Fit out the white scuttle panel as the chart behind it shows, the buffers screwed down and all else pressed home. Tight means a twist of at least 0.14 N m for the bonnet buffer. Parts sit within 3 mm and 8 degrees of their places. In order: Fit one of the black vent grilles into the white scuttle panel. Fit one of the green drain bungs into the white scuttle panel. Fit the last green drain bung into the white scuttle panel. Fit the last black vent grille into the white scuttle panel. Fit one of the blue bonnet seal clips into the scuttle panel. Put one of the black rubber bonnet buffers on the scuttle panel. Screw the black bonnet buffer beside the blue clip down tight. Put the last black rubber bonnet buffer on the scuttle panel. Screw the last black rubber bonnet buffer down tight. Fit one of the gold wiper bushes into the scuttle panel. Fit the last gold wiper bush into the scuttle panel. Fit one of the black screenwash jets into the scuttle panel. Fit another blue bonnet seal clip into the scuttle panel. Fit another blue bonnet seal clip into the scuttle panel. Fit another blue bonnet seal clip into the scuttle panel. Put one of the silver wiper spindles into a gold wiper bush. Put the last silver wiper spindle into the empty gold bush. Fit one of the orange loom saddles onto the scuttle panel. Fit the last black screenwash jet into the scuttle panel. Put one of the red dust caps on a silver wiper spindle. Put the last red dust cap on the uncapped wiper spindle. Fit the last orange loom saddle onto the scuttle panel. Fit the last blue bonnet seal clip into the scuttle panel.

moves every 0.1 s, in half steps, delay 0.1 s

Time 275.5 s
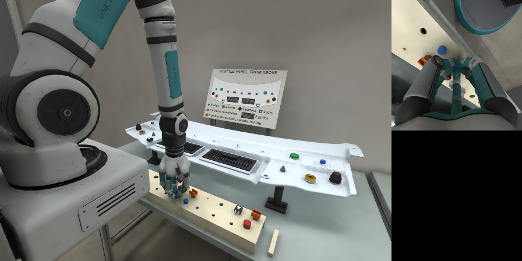C519 R484602388500600500422500562011t500486647i513496646m508510647r492511647l486495647e467440363

R515420519
R525418535
R532416548
R534416553
R540424560
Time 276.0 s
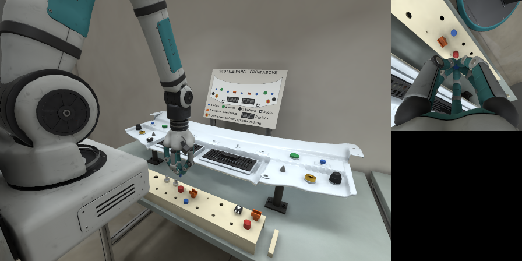C519 R489580397500600500422500562011t500486647i513496646m508510647r492511647l486495647e457432349

R546436567
R551450574
R555462579
R556476583
R558486584
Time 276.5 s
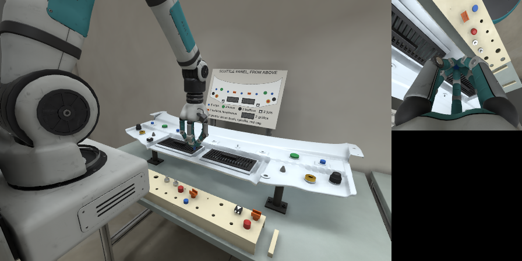C519 R503565418500600500422500562011t500486647i513496646m508510647r492511647l486495647e462435356

R558492583502502500500
R554494577
R546494567
R539494556
R529496542
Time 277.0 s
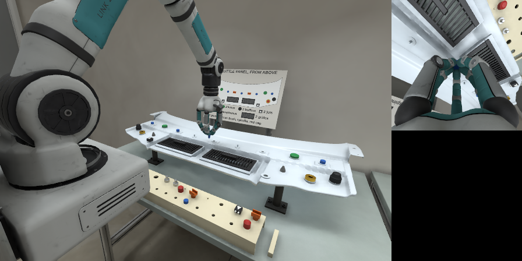C519 R517563439500600500422500563011t500486647i513496646m508510647r492511647l486495647e471445369

R520498530
R513500517
R509500510
R506502509
R504504507
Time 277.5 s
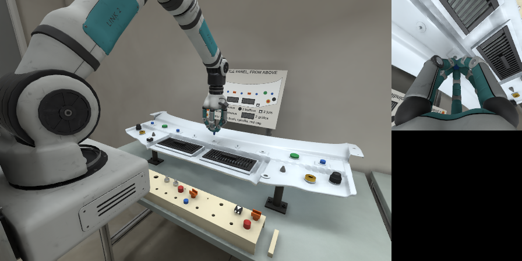C519 R522564446500600500422500563011t500486647i513496646m508510647r492511647l486495647e473449373

R501506506i487504492
R501506504
hold
hold
hold
